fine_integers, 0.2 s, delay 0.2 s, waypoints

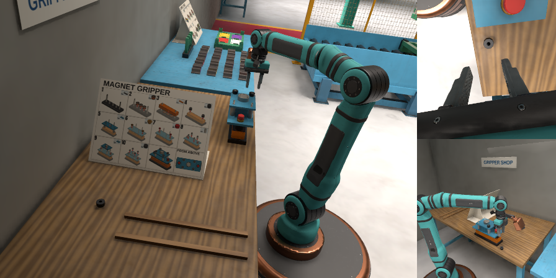R 288 -426 153, 0 1 -100, 100 -4 0, 45. Base. Camera 623 1075 745, -9 -85 -52, -99 4 11
28798,-42623,15283,-22589,-21791,-65,4528,0,0,0

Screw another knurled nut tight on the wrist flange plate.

29287,-42750,10257,-18363,-25492,30,4528,15,72,1
